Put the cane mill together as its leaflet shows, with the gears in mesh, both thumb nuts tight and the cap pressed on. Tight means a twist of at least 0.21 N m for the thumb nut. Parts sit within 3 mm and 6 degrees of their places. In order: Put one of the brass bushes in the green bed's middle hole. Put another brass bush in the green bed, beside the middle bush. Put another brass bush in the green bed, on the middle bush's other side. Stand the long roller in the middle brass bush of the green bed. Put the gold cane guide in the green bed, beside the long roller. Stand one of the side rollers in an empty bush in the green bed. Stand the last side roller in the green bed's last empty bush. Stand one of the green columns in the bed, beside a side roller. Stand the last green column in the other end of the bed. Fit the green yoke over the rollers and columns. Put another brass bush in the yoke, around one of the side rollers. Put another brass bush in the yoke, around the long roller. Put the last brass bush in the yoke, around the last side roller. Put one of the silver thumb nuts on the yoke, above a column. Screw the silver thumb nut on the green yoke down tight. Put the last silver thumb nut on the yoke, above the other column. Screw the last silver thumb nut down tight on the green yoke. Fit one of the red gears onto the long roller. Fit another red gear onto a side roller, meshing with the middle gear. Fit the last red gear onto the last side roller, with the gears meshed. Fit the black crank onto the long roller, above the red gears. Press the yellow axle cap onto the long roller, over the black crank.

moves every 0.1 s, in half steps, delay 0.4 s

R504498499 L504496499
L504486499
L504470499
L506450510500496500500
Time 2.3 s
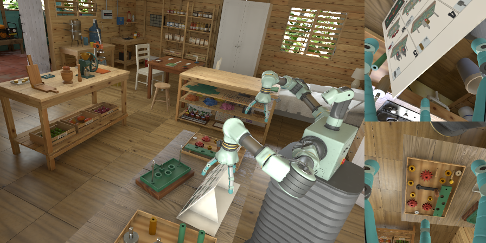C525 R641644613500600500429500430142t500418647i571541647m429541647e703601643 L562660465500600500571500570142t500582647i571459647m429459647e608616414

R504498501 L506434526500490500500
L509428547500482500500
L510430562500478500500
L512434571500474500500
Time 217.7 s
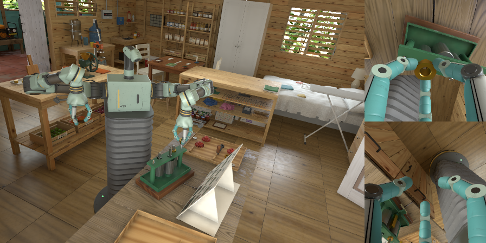C525 R386643535500600500500501600046t500469647i527516647m473515646e324610557 L516661539500600500509500400027t500521646i518489646m481489646e545605604

hold
hold
hold
hold
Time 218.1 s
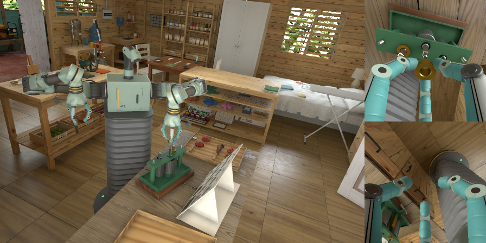C525 R385643535500600500500500600046t500469647i527516647m473515646e324610557 L503658533500600501504501400027t500521646i518490646m481489646e536603595

hold
L503498505
L505500505
hold
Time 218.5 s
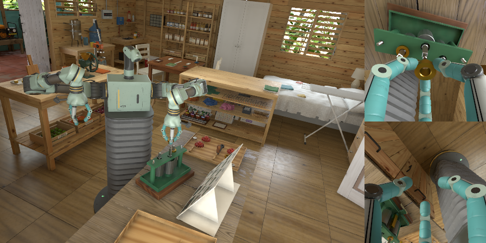C525 R386643535500600499500501600046t500469647i527516647m473515646e324610557 L504659533500600500504500400027t500521646i518490646m481489646e536604595

hold
hold
L501508502
L504518501
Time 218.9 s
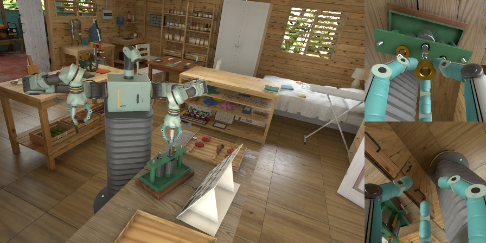C525 R385643535500600500500500600046t500469647i527516647m473515646e324610557 L504659533500600500504500400027t500521646i518490646m481489646e536604596

L504524501
L504524501
L501520502
L499516504
L499514504
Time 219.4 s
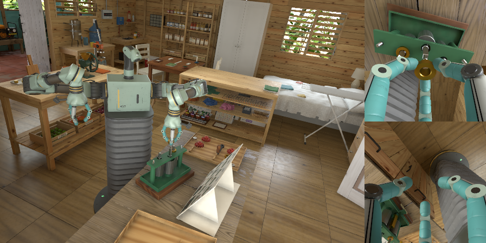C525 R385643535500600500500500600046t500469647i527516647m473515646e324610557 L504661533500600500505500400027t500521646i518490646m481489646e537605595

L499512504
L500514502
L500512502
L500510502
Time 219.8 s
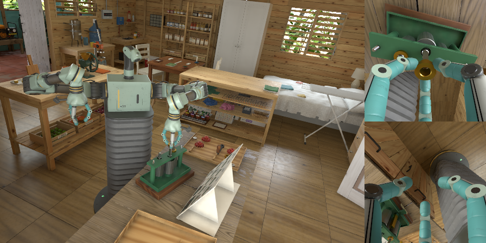C525 R385643535500600500500500600046t500469647i527516647m473515646e324610557 L505665532500600500504500400027t500521646i518490646m481489646e538607595

hold
hold
Li481514489
hold
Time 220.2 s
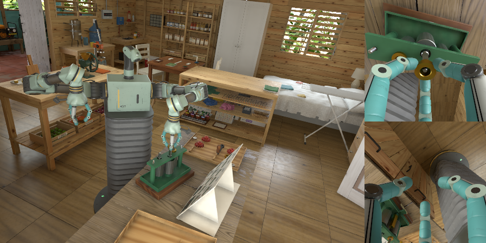C525 R385643535500600500500500600046t500469647i527516647m473515646e324610557 L504668532500600500504500400027t500521646i518490646m481489646e538609595

L499500504
L499514504
L500530502
L500544502
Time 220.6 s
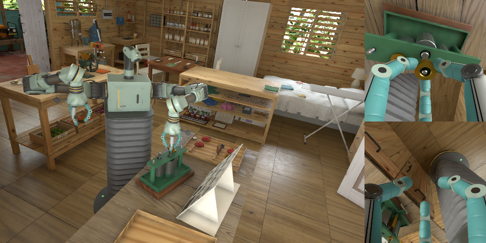C525 R385643535500600500500500600046t500469647i527516647m473515646e324610557 L504669532500600500504500400027t500522646i519490646m481489646e538609595

L500546502
L499536504
L499522504
L499514504t500488495i486509493m511509494
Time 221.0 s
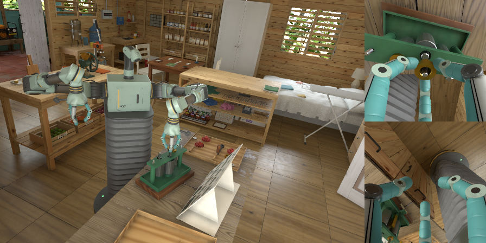C525 R385643535500600499500501600046t500469647i527516647m473515646e324610557 L504671532500600500504500400027t500522646i519490646m482489646e539611594

L499512504
hold
Lm512508494
hold
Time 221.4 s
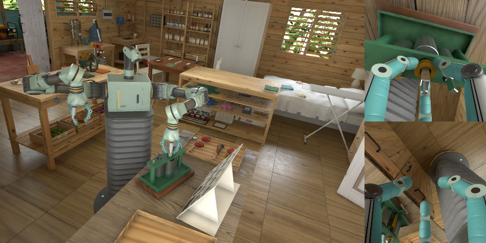C525 R386643535500600500500500600046t500469647i527516647m473515646e324610557 L504678532500600500504500400027t500522646i519490646m482489646e539615594

hold
L500502502
L500506502t500491496i490507495m509506495
Lt500497499i496503499m503502499
Lt500501500i501500500m499500500
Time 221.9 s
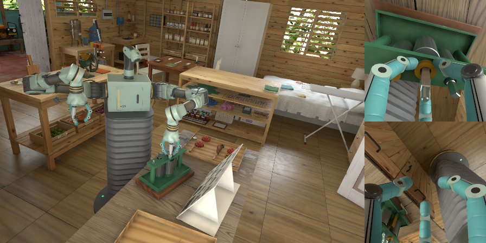C525 R385643535500600500500500600046t500469647i527516647m473515646e324610557 L504680532500600500504500400027t500522646i519490646m481489646e540616593

Lt500502500i502499500m498499500
Lt500503500i503498500m497499500
Lt500504500i504498500m497498500
Lt500506500i505497500m495497500
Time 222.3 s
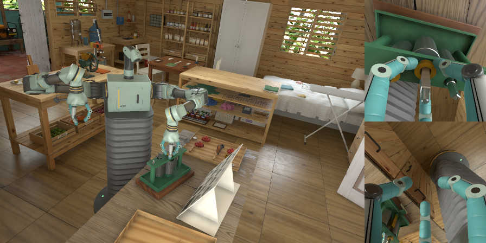C525 R385643535500600499500501600046t500469647i527516647m473515646e324610557 L504681532500600500504500400029t500523647i519490647m480488646e540617593

Lt500506500i506496500m495497500
L501502504t500506501m495497501
Li504497501m496498501
L501498504t500500501m496498501
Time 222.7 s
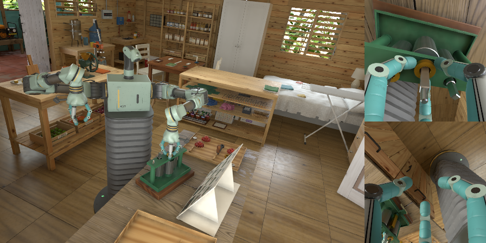C525 R385643535500600500500500600046t500469647i527516647m473515646e324610557 L504681532500600500504500400036t500526646i522488646m477487646e540617593

L501484504t500498500
L503464505
L503432505i500500501m501500501
L508408510498504500500i498501500m503501500
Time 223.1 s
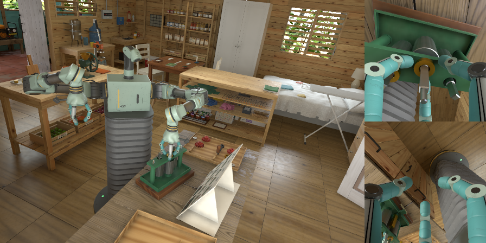C525 R385643535500600500500500600046t500469647i527516647m473515646e324610557 L504681532500600500504500400045t500531647i526485646m474485646e540617593

L537404533500514500500m503502500
L575418559500526500500
L609462579500536500500
L625504587500540500500
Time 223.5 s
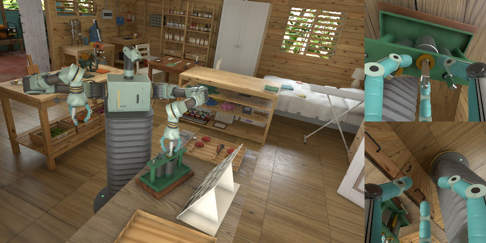C525 R386643535500600500500500600046t500469647i527516647m473515646e324610557 L504671533500600500504500400045t500530647i527484647m473484647e539611595

L631536590502542500500
L629542590502542500500
L623544589500542500500
L619544588500542500500
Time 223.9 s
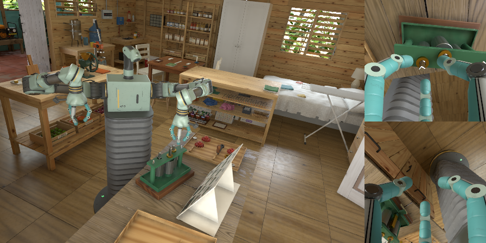C525 R385643535500600499500501600046t500469647i527516647m473515646e324610557 L521663544500600499485499401043t500530647i526485647m475485647e550606609

L617544587500542500500
L621542586500542498500
L623540587500542498500
L623542587500542498500
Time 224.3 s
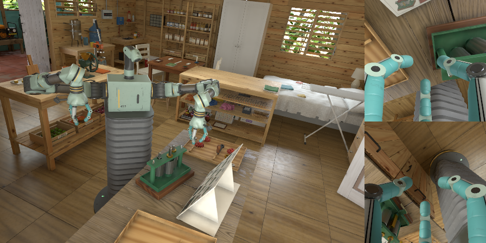C525 R386643535500600500500500600046t500469647i527516647m473515646e324610557 L541670558499600500463499407043t500530647i526485647m475486647e560610624

L621542588500544500500
L621542586500544500500
L619542588500544498500
L617544587500542498500
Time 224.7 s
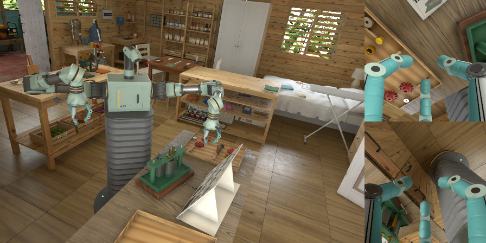C525 R386643535500600499500501600046t500469647i527516647m473515646e324610557 L566679575499600500437500422043t500530647i526485647m475486647e568619646

L608548583500538498500
L594552572500532498500t500501500i501499500m499499500
L561554547500522498500
L529548523500512498500
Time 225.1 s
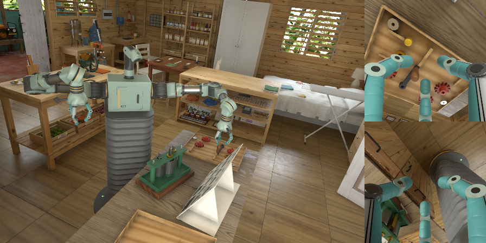C525 R386643535500600499500501600046t500469647i527516647m473515646e324610557 L585686589499600500421499439043t500530647i526485647m475486647e570624657

L505530505t500501500
L498512501
hold
hold
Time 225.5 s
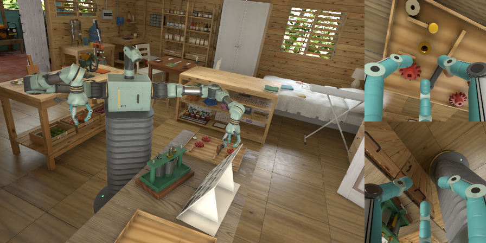C525 R386643535500600499500501600046t500469647i527516647m473515646e324610557 L601696600499600500411499454045t500530647i526484647m474485647e570629664

hold
L498496501
hold
L496496499
